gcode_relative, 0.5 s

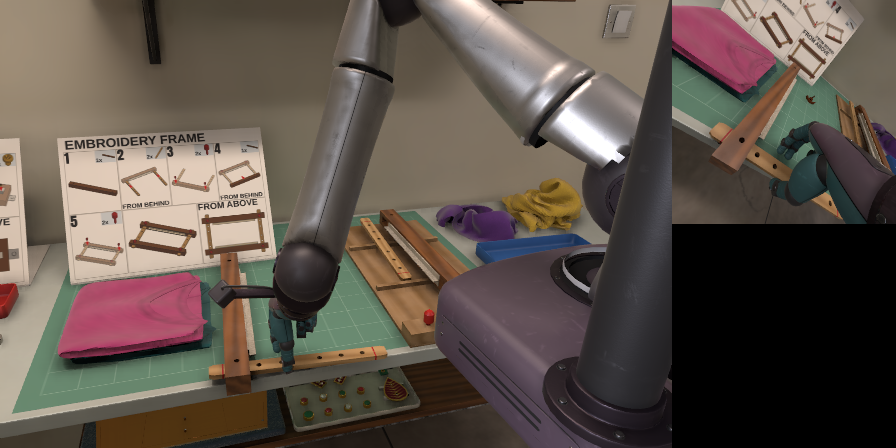R 382 266 33, -1 0 -100, 99 -15 -1, 35, tips 15 22 125, 24 72 125, 6 72 125, -10 40 66, -22 39 59. Base. Camera -244 441 538, 85 -35 -40, -37 -93 2

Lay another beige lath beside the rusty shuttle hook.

G91 G1 X0.6 Y0.1 Z13.4 A0.0 B0.0 C0.0 S35.3
